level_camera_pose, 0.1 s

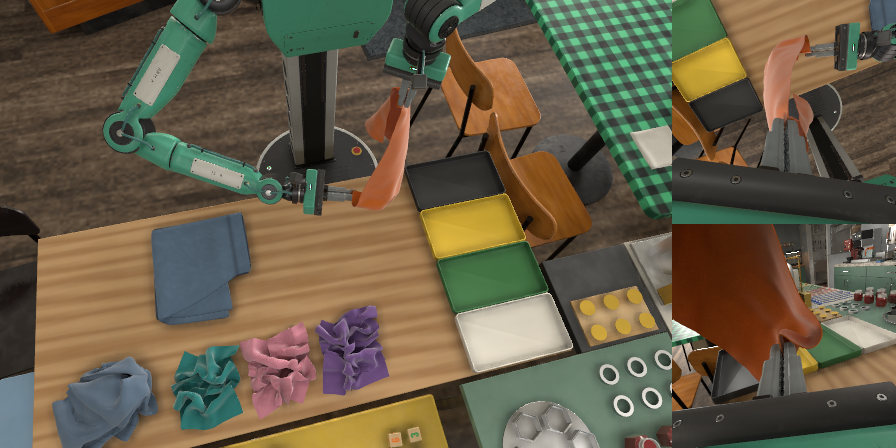R 75 1047 552, 100 4 -6, -6 -2 -100, 2. L 166 740 612, -4 100 -3, -94 -3 33, 2. Base. Camera 1293, 3 91 41, 100 -3 0
R519762388600504494494498400002 L541685403496600497406497533002 B500500500

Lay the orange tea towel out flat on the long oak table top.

R517760389600508497497498400003 L542686403494600497412496547003
